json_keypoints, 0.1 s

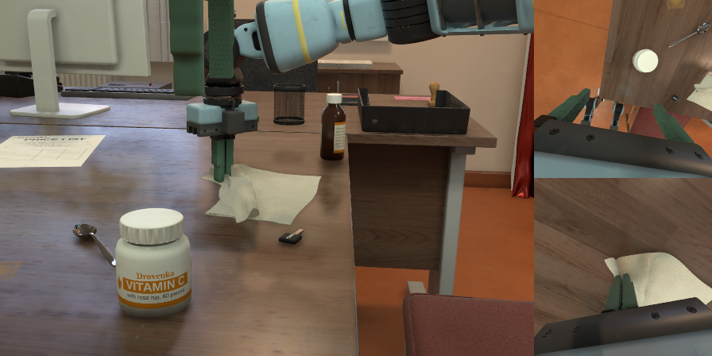R 567 -582 13, 1 0 -100, -76 -65 -1, 2. L 481 -73 236, 0 0 -100, 0 -100 0, 110. Camera 378 409 283, 11 -96 -26, -99 -11 1
{"right": {"points": [565.2, -582.5, 133.3, 575.1, -575.0, 13.4, 558.4, -589.4, 13.2]}, "left": {"points": [481.4, -72.6, 356.3, 481.4, -137.6, 236.3, 481.4, -7.6, 236.2]}}

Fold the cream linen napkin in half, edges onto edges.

{"right": {"points": [563.3, -583.9, 132.8, 573.5, -576.0, 12.9, 555.3, -591.6, 12.7]}, "left": {"points": [481.6, -72.9, 356.1, 481.6, -137.9, 236.1, 481.6, -7.9, 236.1]}}
